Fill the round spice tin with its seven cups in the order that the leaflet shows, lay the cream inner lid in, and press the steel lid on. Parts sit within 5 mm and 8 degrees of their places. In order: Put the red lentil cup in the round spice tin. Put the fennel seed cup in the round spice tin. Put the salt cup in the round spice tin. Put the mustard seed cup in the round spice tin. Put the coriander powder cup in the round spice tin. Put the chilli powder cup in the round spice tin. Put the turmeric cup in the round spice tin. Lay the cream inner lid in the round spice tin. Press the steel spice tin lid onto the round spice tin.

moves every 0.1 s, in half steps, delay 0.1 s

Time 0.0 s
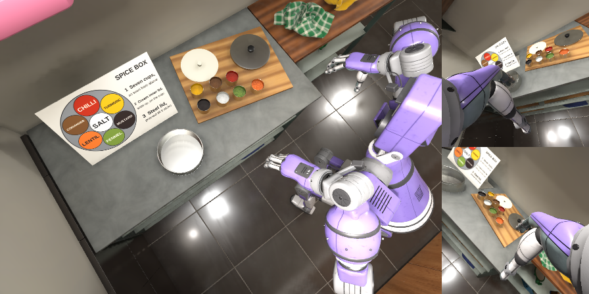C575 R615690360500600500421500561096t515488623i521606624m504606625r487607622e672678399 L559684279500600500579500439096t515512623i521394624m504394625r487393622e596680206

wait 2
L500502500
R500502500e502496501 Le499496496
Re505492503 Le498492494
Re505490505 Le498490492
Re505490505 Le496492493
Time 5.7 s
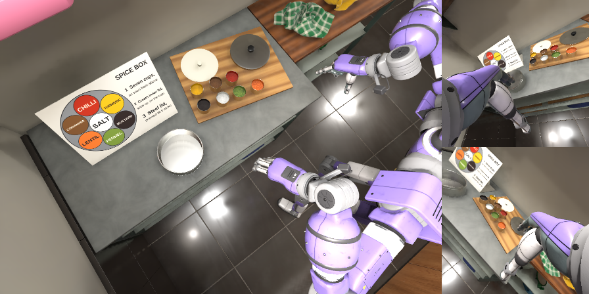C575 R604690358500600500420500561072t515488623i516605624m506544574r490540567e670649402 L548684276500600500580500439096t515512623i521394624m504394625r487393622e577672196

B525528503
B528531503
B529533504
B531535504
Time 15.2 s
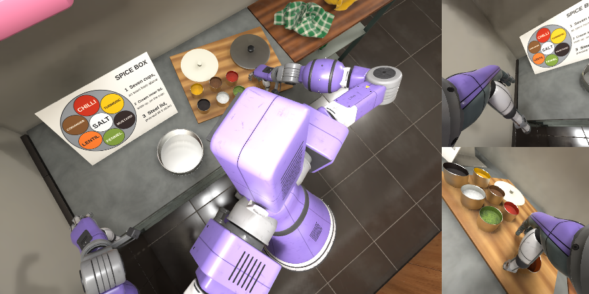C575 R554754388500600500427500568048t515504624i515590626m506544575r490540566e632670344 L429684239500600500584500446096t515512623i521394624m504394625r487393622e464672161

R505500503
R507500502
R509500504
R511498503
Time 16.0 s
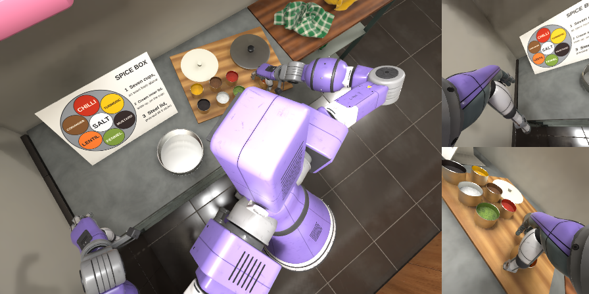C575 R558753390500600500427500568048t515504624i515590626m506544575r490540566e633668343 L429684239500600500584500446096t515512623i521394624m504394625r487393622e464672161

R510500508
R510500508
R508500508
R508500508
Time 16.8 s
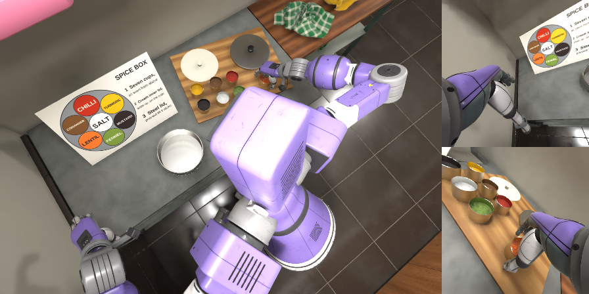C575 R561753393500600500427500568048t515504624i515590626m506544575r490540566e633665343 L429684239500600500584500446096t515512623i521394624m504394625r487393622e464672161

R509500510
R508500508
R508500508
R508502508
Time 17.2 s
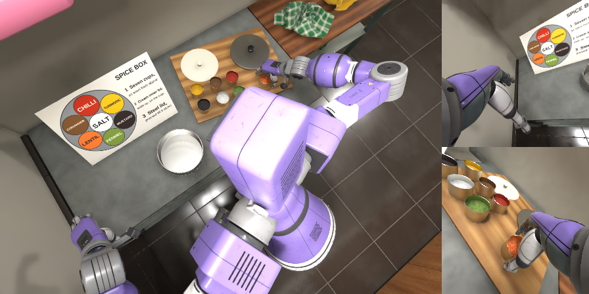C575 R563753395500600500427500568048t515504624i515590626m506544575r490540566e632664344 L429684239500600500584500446096t515512623i521394624m504394625r487393622e464672161

R508500508
R506500507
R505500505498500501500e494484508
Re494486508
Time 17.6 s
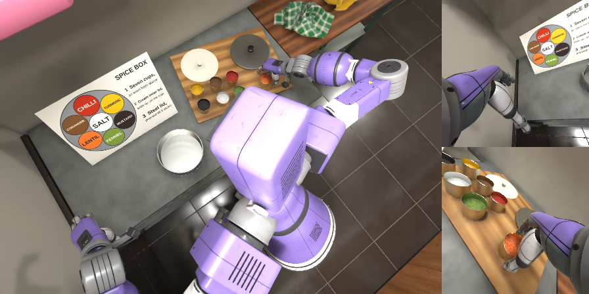C575 R565753396500600500427500568048t515504624i515590626m506544575r490540566e632662344 L429684239500600500584500446096t515512623i521394624m504394625r487393622e464672161

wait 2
Rt500504500i500499500
Rt500506500i500496500
hold
Rt500505500i500496500
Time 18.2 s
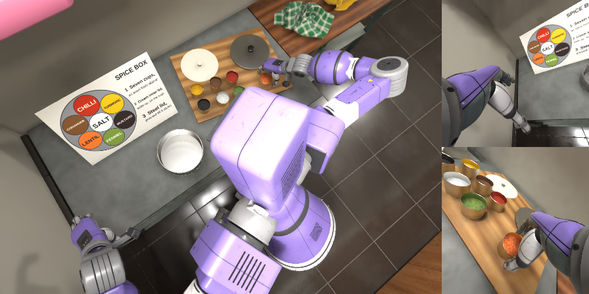C575 R565753396500600499427500568045t515506624i515589626m506544575r490540566e631660345 L429684239500600500584500446096t515512623i521394624m504394625r487393622e464672161

Rt500505500i500496500
Ri500496500
Rt500503500i500496500
Rt500503500i500496500
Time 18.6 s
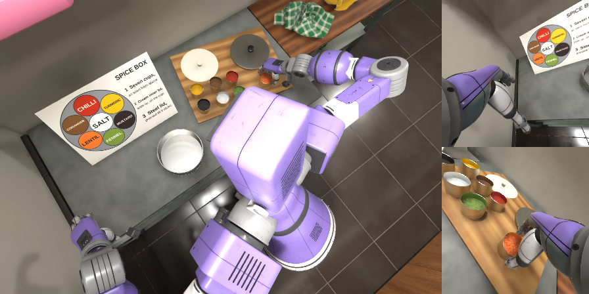C575 R565753396500600499427500568036t515512624i515583626m506544575r490540566e631660345 L429684239500600500584500446096t515512623i521394624m504394625r487393622e464672161

Rt500499500i500500499
Rt500504500i500496500m500500499r500500499
Rt500509499i500492499m500500497r500500497
Rt500511499i501489499
Ri501489499m500500497r500500497
Rt500512499i501488499m500500497r500500497
Rt501512499i501488499m500500497
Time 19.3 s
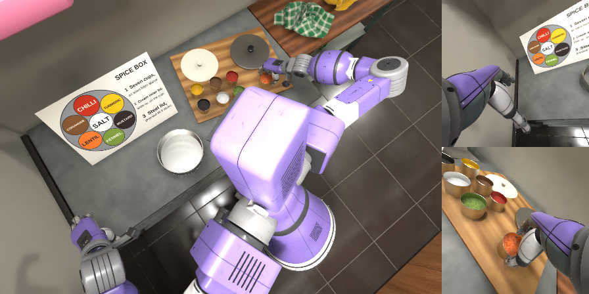C575 R565753396500600499427500568033t515514624i515581625m506544572r490540563e631660345 L429684239500600500584500446096t515512623i521394624m504394625r487393622e464672161

Rm500500497r500500497
Rm500500497r500501497
hold
R500496500m500500497r500501497
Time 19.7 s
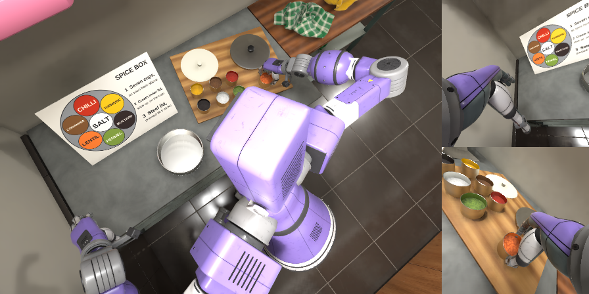C575 R565753396500600499427500568033t515514624i515581625m506544567r490541559e631660345 L429684239500600500584500446096t515512623i521394624m504394625r487393622e464672161

R500488500
R502478499m500500497r500501498e498472499
R500468500e494460500
R500458500e489450499
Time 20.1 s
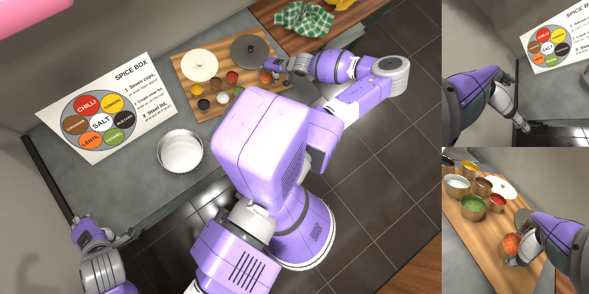C575 R565750396500600500427500568033t515514624i515581625m506544564r490542557e630656345 L429684239500600500584500446096t515512623i521394624m504394625r487393622e464672161

R498446501m500501499r500501499e486438495
R496436499e478422496
R486432494e477424492
R465444485e492466492
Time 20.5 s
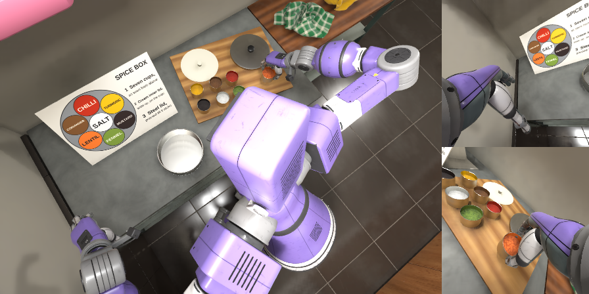C575 R565740396500600500427500568034t515514624i515581625m506545563r490543556e628645344 L429684239500600500584500446096t515512623i521394624m504394625r487393622e464672161

R442460476
R430480469
R427492466500498500500
R425496467500496500500
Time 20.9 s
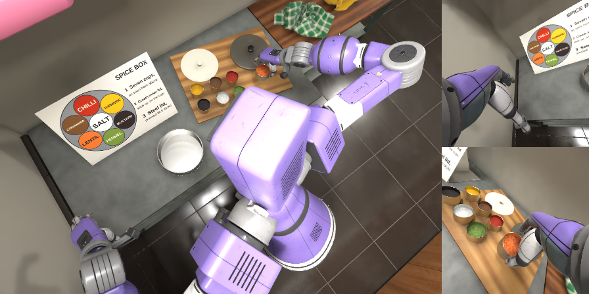C575 R554731392500600499427500568034t515514624i515580625m506545563r490543556e627644344 L429684239500600500584500446096t515512623i521394624m504394625r487393622e464672161

R423498467500494500500
R423498467500494500500
R422500465501494502500
R422500463501492502500
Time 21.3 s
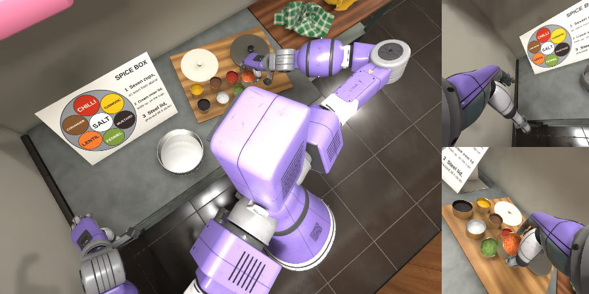C575 R539731385500600499424500566034t515514624i515580625m506545563r490543556e624652352 L429684239500600500584500446096t515512623i521394624m504394625r487393622e464672161

R424500465500492500500
R426500464500494500500
R427498462500494500500
R430498457500494500500
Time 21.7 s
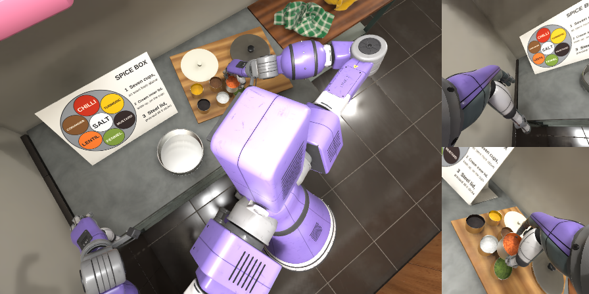C575 R523731377500600500421500562034t515514624i515580625m506545563r490543556e614661363 L429684239500600500584500446096t515512623i521394624m504394625r487393622e464672161

R433498452500494500500
R434498449500492500500
R434498449502492499500
R438498446500494500500
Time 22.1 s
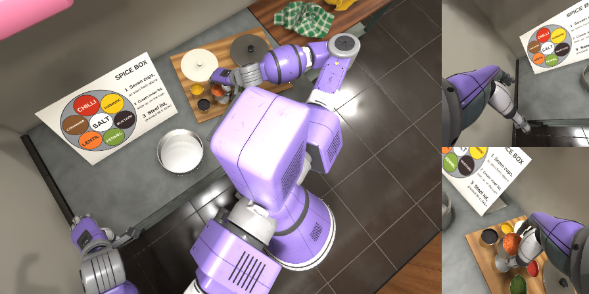C575 R508730367500600500418500558034t515514624i515580625m506545563r490543556e601671372 L429684239500600500584500446096t515512623i521394624m504394625r487393622e464672161

R441498443501494502500e419540524
R446498438500494500500e416536521
R449498435500492500500e412534513
R452500430500492500500
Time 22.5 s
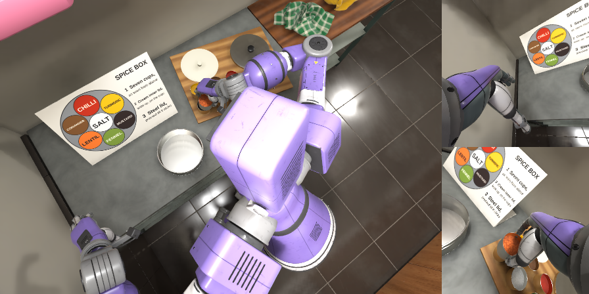C575 R496730356500600500416500554034t515514624i515580625m506545563r490543556e584680377 L429684239500600500584500446096t515512623i521394624m504394625r487393622e464672161

R456500429500494500500
R460500430500494500500e413526499
R461500426500494500500e407522494
R464498427500494500500
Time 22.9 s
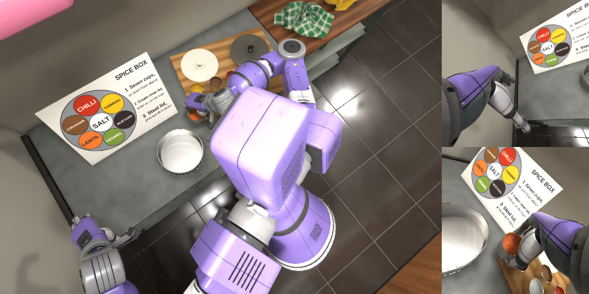C575 R487730341500600500413500550034t515514624i515580625m506545563r490543556e566687378 L429684239500600500584500446096t515512623i521394624m504394625r487393622e464672161

R464500423500492500500
R464500423500492500500
R464500423500494500500
R465500425500494500500
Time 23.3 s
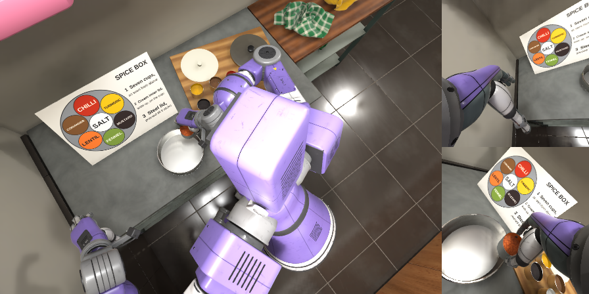C575 R479730325500600500411500545034t515514624i515580625m506545563r490543556e546692374 L429684239500600500584500446096t515512623i521394624m504394625r487393622e464672161

R465500425500494500500e413500462
R465498425e411478462
R467498430500498500500e417464462
R471502439500498500500e430464463
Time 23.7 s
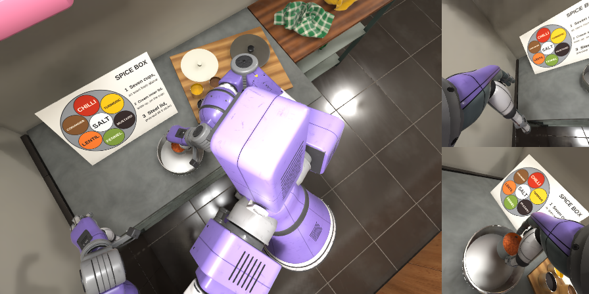C575 R472730309500600500409500542034t515514624i515580625m506545563r490543556e528692366 L429684239500600500584500446096t515512623i521394624m504394625r487393622e464672161

R476506449e443468466
R485516467e465478478
R493522481e482492486
R498522494
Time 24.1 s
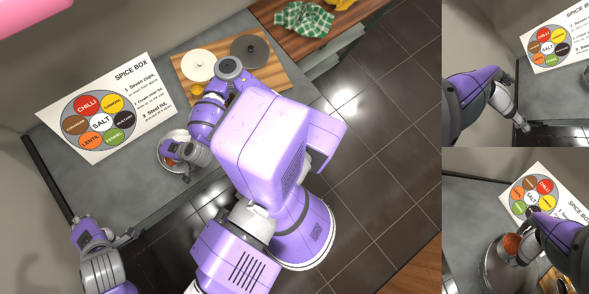C575 R467732298500600501409500542034t515514624i515580625m506545563r490543556e515686359 L429684239500600500584500446096t515512623i521394624m504394625r487393622e464672161

R499516498
hold
hold
R500500500
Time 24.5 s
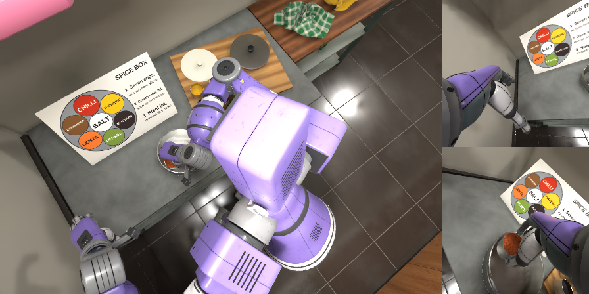C575 R466735298500600500409500542034t515514624i515580625m506545563r490543556e515687358 L429684239500600500584500446096t515512623i521394624m504394625r487393622e464672161

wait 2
R500502500
R500504500
R499508502
R499510502
R499512502
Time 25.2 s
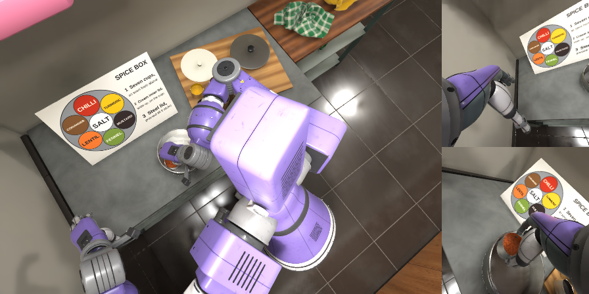C575 R466736298500600500409500542034t515514624i515580625m506545563r490543556e515687358 L429684239500600500584500446096t515512623i521394624m504394625r487393622e464673161

R500512500
R500512500
R500510500
R501512502
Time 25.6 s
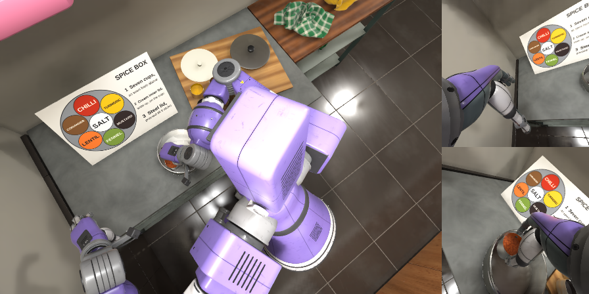C575 R466739298500600500409500542034t515514624i515580625m506545563r490543556e516688358 L429684239500600500584500446096t515512623i521394624m504394625r487393622e464673161

R501512502
R500512500
R500510500
R500512500
